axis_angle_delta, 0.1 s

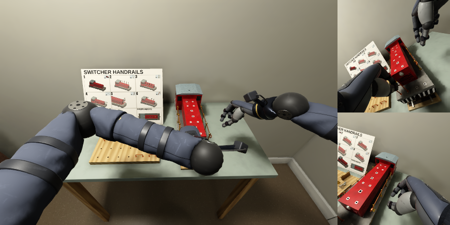R 534 -231 978, 5 42 -90, 100 0 5, 4, tips 15 32 125, 16 60 125, 6 43 74, -10 40 66, -21 39 59. L 452 -87 938, 25 0 -97, -96 -12 -24, 0, tips 14 -44 125, 17 -51 126, 7 -44 67, -10 -42 59, -21 -41 54. Base. Camera 133 -2 1374, 76 -2 -65, -2 -100 0

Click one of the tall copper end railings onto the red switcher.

right position: 0.1 0.0 -0.1; rotation: 0.08 1.00 0.00 0.1; thumb: 0.0 0.0 -0.1; index: 0.0 0.0 0.0; middle: 0.0 0.0 -0.1; ring: 0.0 0.0 0.0; little: 0.0 0.0 0.0
left position: 0.1 0.1 -0.5; rotation: 0.51 0.86 -0.10 0.3; gripper: 0.1; thumb: 0.2 -0.7 -0.2; index: 0.1 0.8 -0.3; middle: 0.0 0.0 0.0; ring: 0.0 0.0 0.0; little: 0.1 0.0 0.1
base: 0.0 0.0 0.0
